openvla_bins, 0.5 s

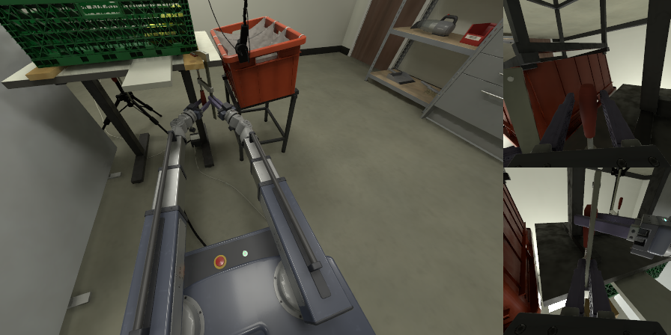R -196 -341 822, -67 -68 28, -72 53 -45, 6. L -253 -356 907, 32 -72 61, -95 -25 21, 43. Camera 978, 0 -65 -76

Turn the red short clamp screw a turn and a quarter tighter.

128 128 128 128 128 128 1 129 129 127 128 173 181 136
